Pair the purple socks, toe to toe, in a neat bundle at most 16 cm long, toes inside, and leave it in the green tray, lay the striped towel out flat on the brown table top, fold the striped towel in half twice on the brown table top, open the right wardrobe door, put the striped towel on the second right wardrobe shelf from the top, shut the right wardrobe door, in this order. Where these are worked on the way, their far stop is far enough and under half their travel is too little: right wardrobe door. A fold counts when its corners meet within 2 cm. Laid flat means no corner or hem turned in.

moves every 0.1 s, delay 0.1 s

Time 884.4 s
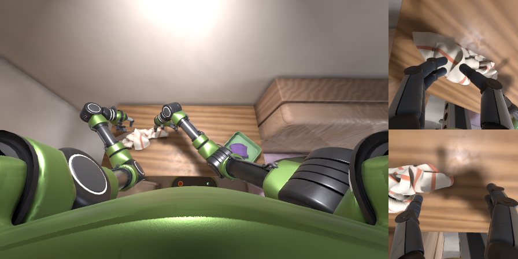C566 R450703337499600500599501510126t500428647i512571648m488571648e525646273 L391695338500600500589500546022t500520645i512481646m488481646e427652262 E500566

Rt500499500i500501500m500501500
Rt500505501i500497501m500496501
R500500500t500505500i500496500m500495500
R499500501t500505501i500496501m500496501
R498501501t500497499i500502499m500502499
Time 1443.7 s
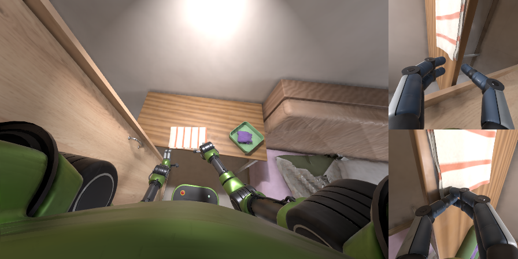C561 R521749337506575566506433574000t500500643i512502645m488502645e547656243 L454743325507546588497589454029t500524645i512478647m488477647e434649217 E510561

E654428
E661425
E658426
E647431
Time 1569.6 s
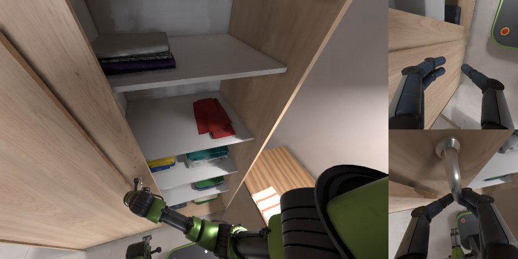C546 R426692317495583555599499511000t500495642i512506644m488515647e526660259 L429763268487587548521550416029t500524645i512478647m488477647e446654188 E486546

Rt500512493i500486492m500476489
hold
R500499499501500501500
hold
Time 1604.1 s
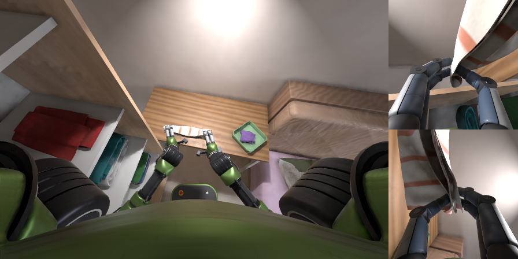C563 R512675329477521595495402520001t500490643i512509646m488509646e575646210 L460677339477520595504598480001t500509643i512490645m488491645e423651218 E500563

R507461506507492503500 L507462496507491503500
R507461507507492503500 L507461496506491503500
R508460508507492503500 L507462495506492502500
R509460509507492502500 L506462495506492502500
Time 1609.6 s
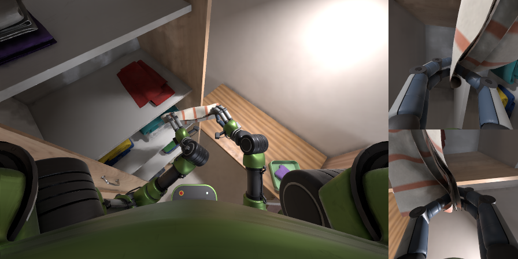C563 R520634341449497586502400497001t500490644i512509646m488509646e551650212 L468637333449496586498600503001t500509643i512490645m488491645e432655238 E500563

B488496582
Rt500509496 B489496580
B490496577
B490497573
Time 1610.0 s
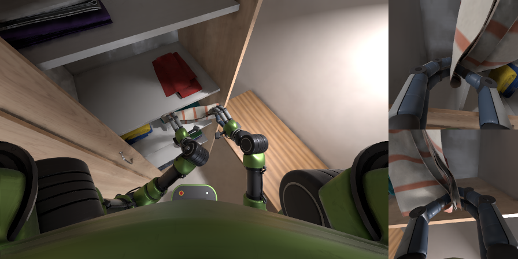C563 R520634341449497586502400497001t500490644i512509646m488509646e551650212 L468637332449496586498600503001t500509643i512490645m488491645e432655238 E500563

B490497568
B491497562
B492498556
B493498549
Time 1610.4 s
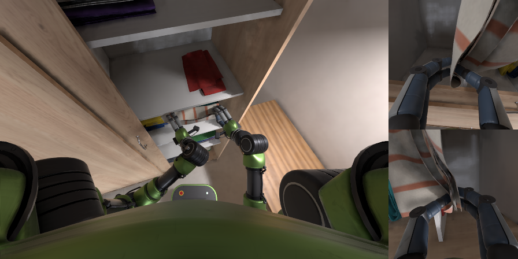C563 R520634341449497586502400497001t500490644i512509646m488509646e551650212 L468637332449496586498600503001t500509643i512490645m488491645e432655238 E500563

B494498542
B495499535
B496499527
B497499518
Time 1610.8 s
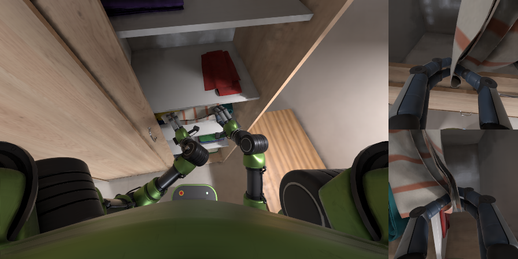C563 R520634341449496586502400497001t500490644i512509646m488509646e551650212 L468637333449496586498600503001t500509643i512490645m488491645e432655238 E500563

B499499510
hold
hold
hold
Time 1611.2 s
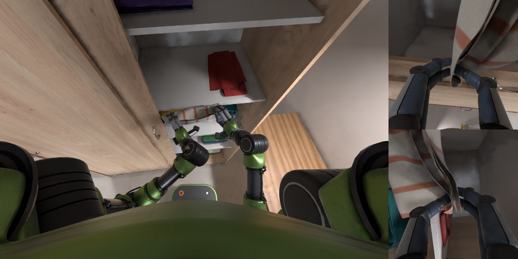C563 R520634341449496586502400497001t500490644i512509646m488509646e551650212 L468637333449496586498600503001t500509643i512490645m488491645e432655238 E500563

hold
hold
hold
E504491
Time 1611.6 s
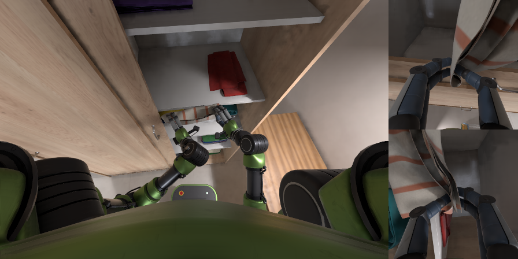C563 R520634340449497586502400497001t500490644i512509646m488509646e551650212 L468637332449496586498600503001t500509643i512490645m488491645e432655238 E500563

E512470
E520449
E523442
E518456
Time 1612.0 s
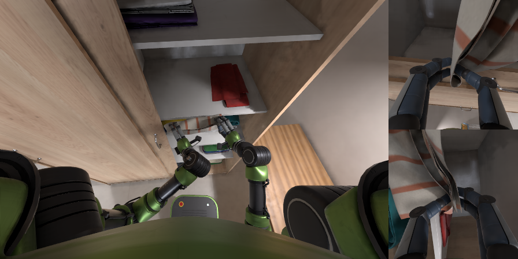C558 R524636338452496588501400497001t500490644i512509646m488509646e550652208 L472639332452496588498600503001t500509643i512490645m488491645e432657239 E502558

hold
hold
hold
hold
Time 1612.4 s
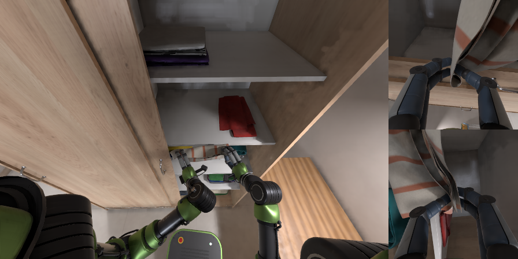C549 R531639334458497591501400497001t500490644i512509646m488509646e548655203 L478642331458496591498600504001t500509643i512490645m488491645e433660241 E506549

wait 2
R500496500 L500496501
R501492502501500501500 L500492503501500501500
R502486505502501501500 L501487506502501501500
R502482508504501501500 L501483509503501501500
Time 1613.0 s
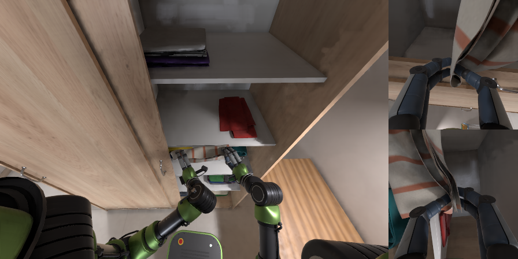C549 R531639334458496591501400497001t500490644i512509646m488509646e548656203 L478642332458496591498600504001t500509643i512490645m488491645e433660241 E506549

R503477510504502502500 L501478511504501501500
R504474512505502502500 L500474512504501502500
R503473513505502502500 L500473514504502502500
R501474513505501502500 L500473516504502502500
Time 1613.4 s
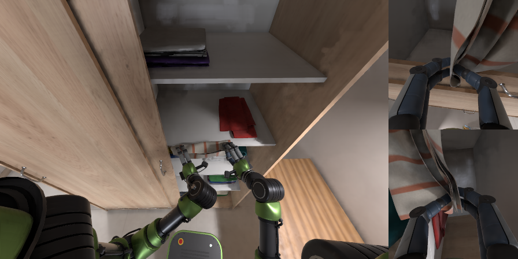C549 R532633337459492591503400493001t500490644i512509646m488509646e549657208 L479636335459492591497600507001t500509643i512490645m488491645e436661243 E506549

R499473513504501502500 L501472516504501502500
R497470514504501502500 L501470516504501502500
R497469516504500501500 L499468515504500502500
R497471517503500501500 L498468516504500502500
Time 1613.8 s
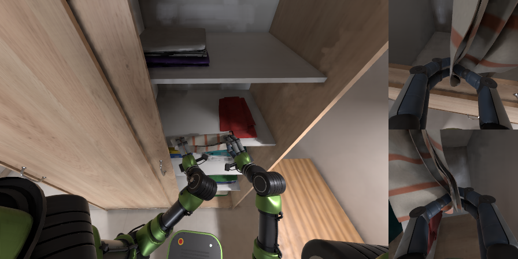C549 R533624342461487591505401488001t500490643i512509646m488509646e550659215 L479627340460488591495599511001t500509643i512490645m488491645e441661246 E506549

R496476518 L496472516504500501500
R496482518 L496477517503500501500
R494488520499500500500 L494484519500500500500
R494492523497500498500 L494489521497500499500
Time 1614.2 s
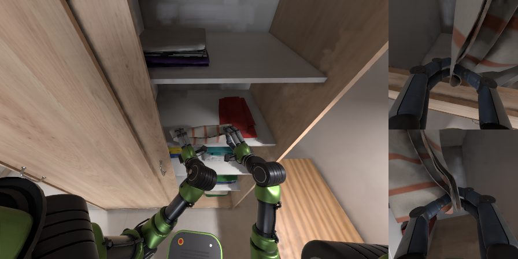C549 R532616347461484591506401486001t500490643i512509646m488509646e550661226 L478618346461484591493599515001t500509643i512490645m488491645e446661249 E506549

R492494526495500498500 L492493525495500498500
R491494529494500497500 L491494528494500497500
R490495531493500497500 L490496530493500497500
R490496531493500497500 L489497531493500497500
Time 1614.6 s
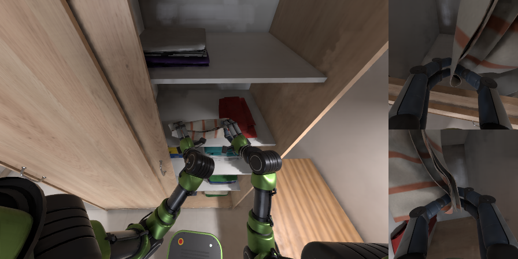C549 R530614356461489591504401490001t500490643i512509646m488509646e551661239 L476615353460488591495599511001t500509643i512490645m488491645e451660255 E506549

R489496530493500497500 L489499530494500497500
R489497528494500497500 L489499529495501497500
R488497527495500498500 L488499528495501497500
R488498527496500498500 L488499529495500498500
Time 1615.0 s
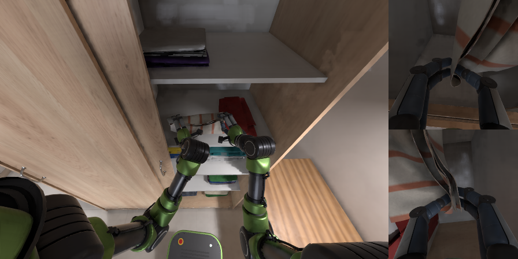C549 R527614365460497592501400497001t500490644i512509646m488509646e550659252 L473615363460496592498600504001t500509643i512490645m488491645e455658262 E506549

R487498527496500498500 L488498530496500498500
R488499527496500498500 L488499530496500498500
R490499528496500498500 L490499530496500498500
R492499529 L492498529496500498500
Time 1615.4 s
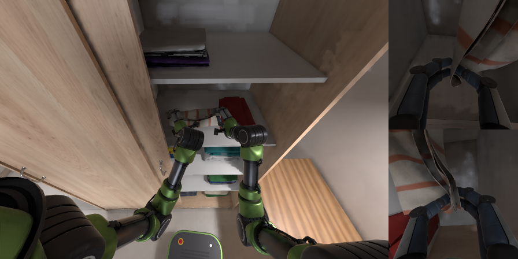C549 R523613374460502592499400502001t500490644i512509646m488509646e549656263 L470615373460501592500600499001t500509643i512490645m488491645e457656269 E506549

R494499530498500499500 L494499528
R496499530 L495500528
R497499529 L497500529
R498499528499500500500 L497500530499500500500
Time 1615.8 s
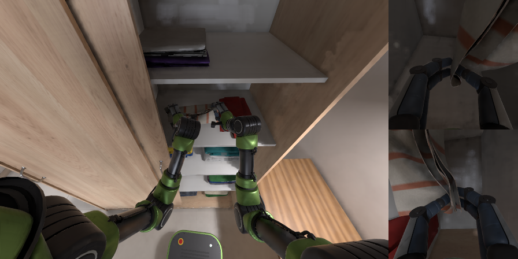C549 R521613384460505592498400504001t500490644i512509646m488508646e548653271 L468615382460505592502600496001t500509643i512490645m488491645e459654276 E506549

R499499528 L497499530
R499500529 L495499530
R499499530 L496499530
R499499529 L497499530
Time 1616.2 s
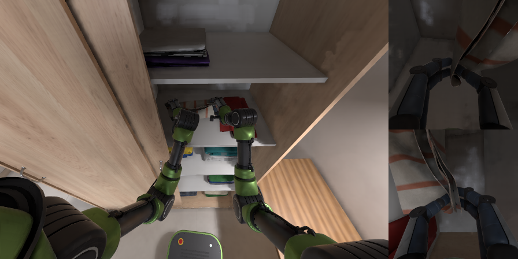C549 R520614393460506592498400505001t500490644i512509646m488508646e547650278 L467616392460506591502600495001t500509643i512490645m488491645e460651282 E506549

R499499529499500499500 L499500530
R499500529 L499501530500501499500
R498500528 L498502528
R498501526 L498501526
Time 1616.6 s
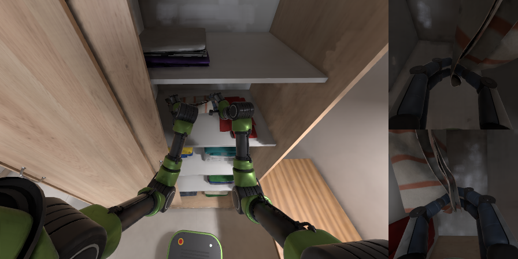C549 R520614403460506592497400506001t500490644i512509646m488508646e547646284 L466616402460506592502600494001t500509643i512490645m488491645e461648289 E506549

R498501522 L498501521499500500500
R499501517 L498499516
R499500510
R500499504
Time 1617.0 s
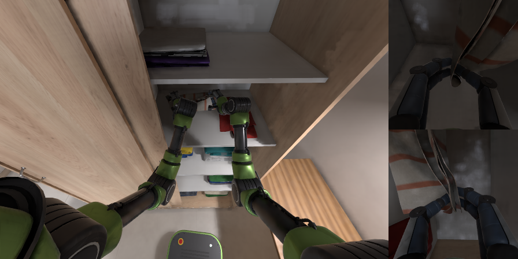C549 R520614410460507592497400506001t500490644i512509646m488508646e547642289 L466616409460507592502600494001t500509643i512490645m488491645e461645293 E506549

L500499500
hold
hold
hold
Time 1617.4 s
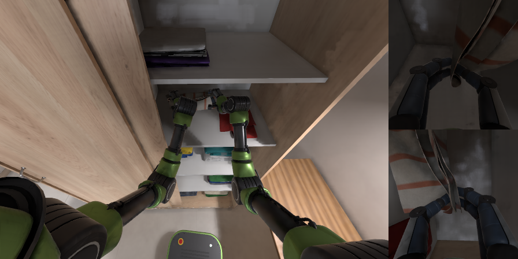C549 R520614412460507592497400506001t500490644i512509646m488508646e547641290 L466616411460507592502600494001t500509643i512490645m488491645e461644294 E506549

hold
hold
L500499498
R499499498 L500499497
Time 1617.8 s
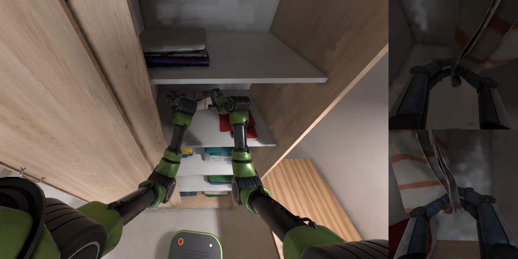C549 R520614412460507592497400506001t500490644i512509646m488508646e547641290 L466616411460507592502600494001t500509643i512490645m488491645e461644294 E506549

hold
hold
hold
hold
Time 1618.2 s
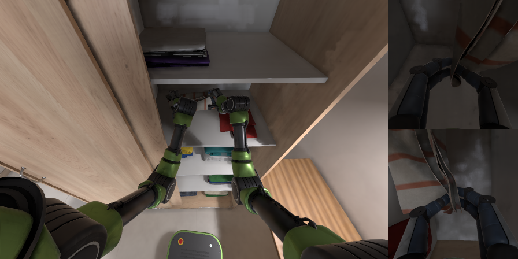C549 R520614412460507592497400506001t500490644i512509646m488508646e547641290 L466616410460507592502600493001t500509643i512490645m488491645e461644294 E506549

hold
hold
R500499496 L499500496
R500501492499500500500 L499501494499500499500
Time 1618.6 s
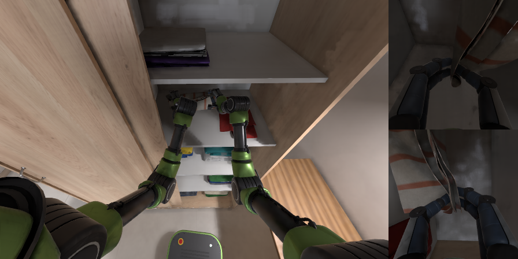C549 R519614412460507592497400506001t500490644i512509646m488508646e547641290 L466616410460507592502600493001t500509643i512490645m488491645e461644294 E506549

R500503488498500499500 L500503489
R501506485497500499500 L501505486498500498500
R501509482497500498500 L501507482497500498500
R501511479497500498500 L501509480497500498500
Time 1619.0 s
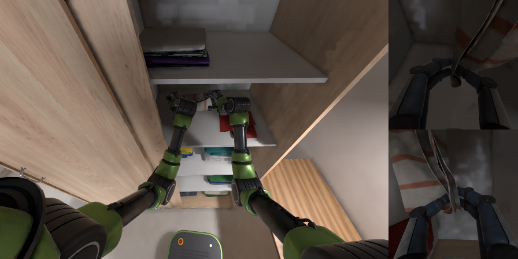C549 R520615409460509591497400508001t500490644i512509646m488508646e547642289 L466618408460508591503600492001t500509643i512490645m488491645e461645292 E506549

R501512477497500498500 L501511479496500498500
R500512477496500499500 L501512479
R500512478496500499500 L501512480496500499500
R500512478496500498500 L500513480496500499500
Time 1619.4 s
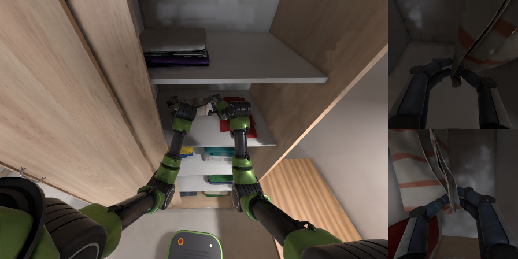C549 R520619403461513591495401511001t500490644i512509646m488508646e547646284 L466621402461513591505599489001t500509643i512490645m488491645e460648289 E506549

R499512478496500498500 L500512480496500498500
R499513478496500498500 L499513479496500498500
R499513478496500498500 L499513480496500498500
R500513478496500498500 L499513480496500498500
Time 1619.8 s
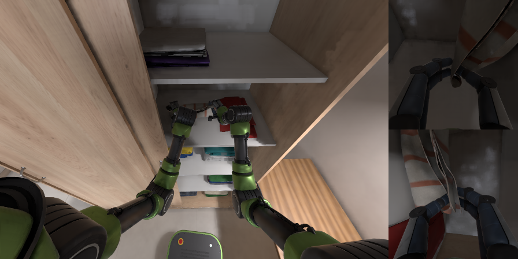C549 R520623397461517590493402516001t500490644i512509646m488508646e547648280 L466625396461517591507599484001t500509643i512491645m488491645e459650285 E506549

R501513478496500498500 L500513480496500498500
R501514478496500499500 L501512480496500498500
R501514478496500499500 L501512479496500499500
R500514479496500499500 L501512479496500499500
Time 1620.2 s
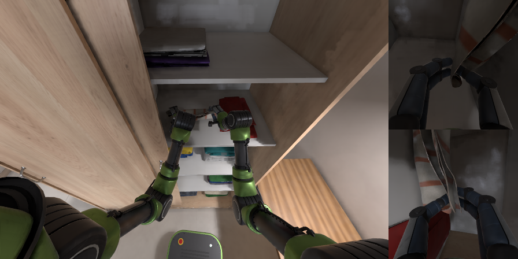C549 R520628390461522590491402520001t500490644i512509646m488508646e547651275 L466630391462522590509598480001t500509643i512491645m488491645e458652281 E506549

R500514479497500498500 L500513479497500499500
R500514479497500498500 L500513480497500498500
R500514478497500498500 L501512480497500498500
R499514478497500498500 L501512479497500498500
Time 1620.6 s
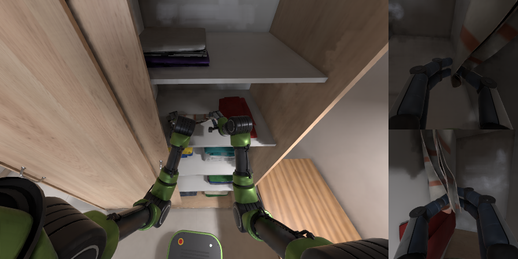C549 R520633384462526589490403524001t500490644i512509646m488508646e547653270 L466634385462526589510597476001t500509643i512491645m488491645e456654276 E506549

R500513478497500499500 L500511479496500499500
R500513478496500499500 L499512478496499499500
R500511478 L499511479497499499500
R500511479497500499500 L500511479497500499500
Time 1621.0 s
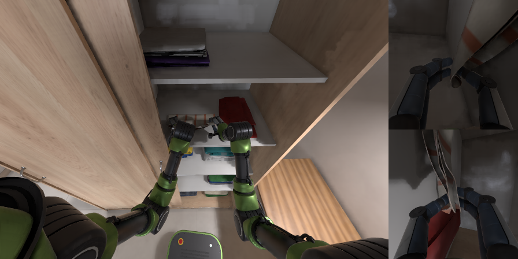C549 R520637378462529588488404527001t500490644i512509646m488508646e547655265 L467638379463530588511596473001t500509643i512491645m488491645e455656272 E506549

R500509479497500499500 L500509480498500499500
R501508480 L501507481498500499500
R501506483498500499500 L501505484498500499500
R501504486 L500503487
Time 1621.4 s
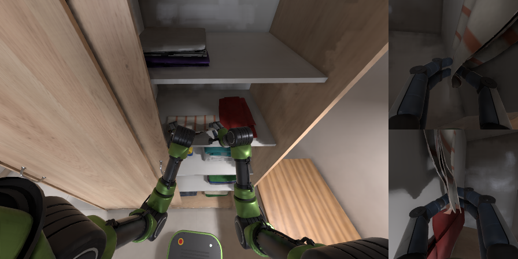C549 R520641372463533587487405530001t500490644i512509646m488508646e548657260 L467641373463532587512595470001t500509643i512491645m488491645e453657267 E506549

R501502491499500499500 L500502491
hold
hold
hold
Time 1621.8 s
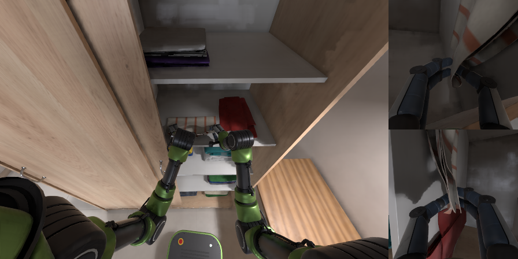C549 R521642369463534586487406531001t500490644i512509646m488508646e548658257 L467642370463534587513594469001t500509643i512491645m488491645e452658265 E506549

hold
R499498499 L500498499
R499496499502500501500 L500496499501500500500
R499493498503500501500 L500493499503500501500
R500491498504499502500 L499490498504500501500
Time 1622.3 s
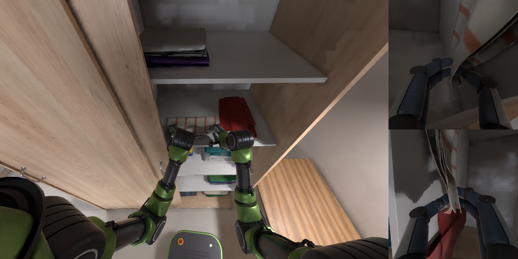C549 R520641368463533587487406531001t500490644i512509646m488508646e548658257 L467642370463533587513594469001t500509643i512491645m488491645e452658265 E506549

R500489497505499502500 L500488496505500502500
R501488496505499502500 L500487495505500502500
R501488495506500502500 L501489495506500502500
R502490494505500502500 L501491494506500502500
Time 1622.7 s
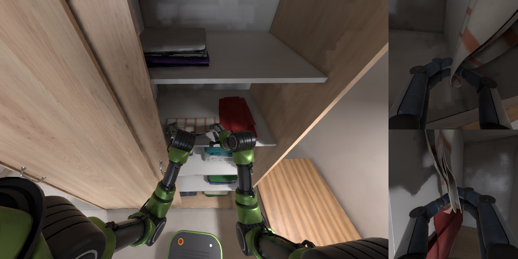C549 R521638368462528588489404526001t500490644i512509646m488508646e548658256 L467638369462529588511596474001t500509643i512491645m488491645e452658265 E506549

R503492492505500502500 L502492492505499502500
R504493490504500502500 L503494489504500502500
R506495486504500502500 L505495486504500502500
R507495483504500502500 L506495483504500502500
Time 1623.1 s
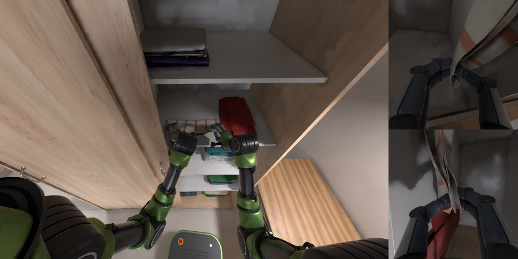C549 R522636366461523589491403521001t500490644i512509646m488508646e549659253 L468636367461523589509597479001t500509643i512491645m488491645e452659263 E506549

R507496480504500502500 L506496481504500502500
R507496479504500501500 L506497479
R506497480504500501500 L506498480503500501500
R505498481503500501500 L506498481503500501500
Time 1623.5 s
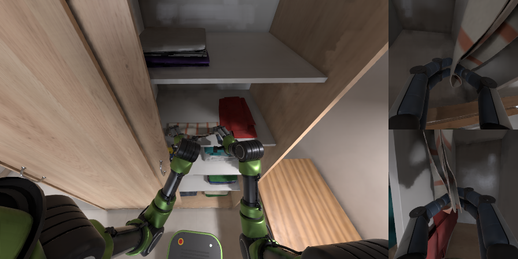C549 R524635360461519590492402517001t500490644i512509646m488508646e550660246 L470635361461519590507598483001t500509643i512491645m488491645e450659259 E506549

R504499482503500501500 L505500481503500501500
R503501482502500501500 L504501481503500501500
R503501481502500501500 L504502481
R503502481502500501500 L504501482502500501500
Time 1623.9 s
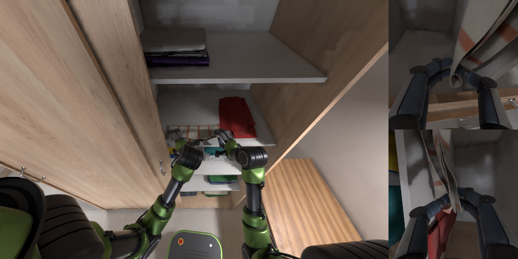C549 R525634355461516591493401514001t500490644i512509646m488508646e551661240 L471635356461516591506599485001t500509643i512491645m488491645e449660254 E506549

R503502482502500501500 L504501483502500501500
R503503485502500501500 L503502484502500501500
R503503487502500501500 L502502487
R503502490 L501502490
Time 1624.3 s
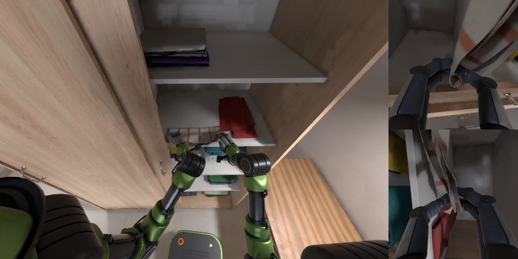C549 R526635350460514591495401513001t500490644i512509646m488508646e551661233 L473635351461514591505599488001t500509643i512491645m488491645e446661251 E506549

L500501493501500501500
hold
R500500498
hold
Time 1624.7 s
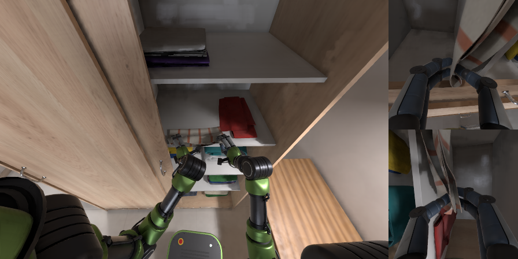C549 R527636349460513591495401512001t500490644i512509646m488508646e551661229 L473636349461513591505599488001t500509643i512491645m488491645e445661249 E506549

hold
R499501497 L500501497500500499500
R499502495499500499500 L499503496499499499500
R499503493498500499500 L499505494498499499500
R499505492497500498500 L499507493498500499500
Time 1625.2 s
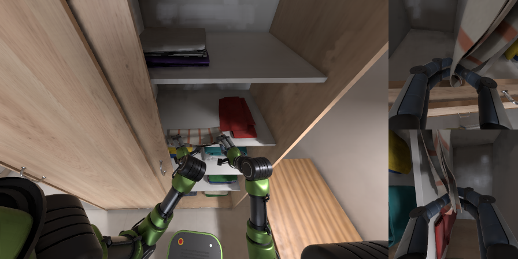C549 R527636348460513591495401512001t500490644i512509646m488508646e551661229 L473637349461513591505599488001t500509643i512491645m488491645e444661249 E506549

R498508492496500498500 L499510492497500498500
R498510492496500498500 L498512491496500498500
R498511492496500498500 L498513491495500498500
R499512492495500498500 L498512491495500498500
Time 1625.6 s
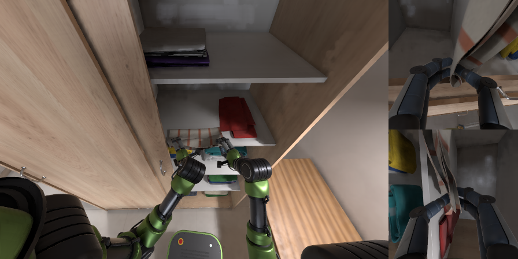C549 R526639346461518590493402516001t500490644i512509646m488508646e551661227 L473640347461517590507599484001t500509643i512491645m488491645e443661247 E506549

R499513493495500498500 L499512492495500498500
R500513493495500498500 L500512493495500498500
R500514495496500498500 L500514494496500498500
R500515496496500498500 L500515495496500498500
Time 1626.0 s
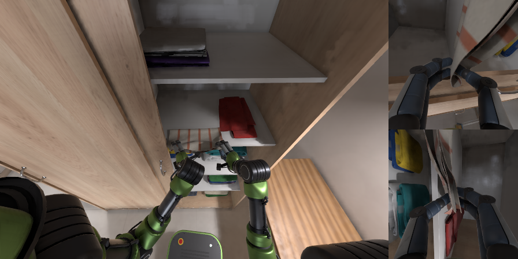C549 R526643344461523589491403521001t500490644i512509646m488508646e552661226 L472644345461523589509597479001t500509643i512491645m488491645e442661246 E506549

R499516496 L500516495497500498500
R499516495497500499500 L499515496497500498500
R499515495497500499500 L500514496497500499500
R499513496 L500513497497500499500
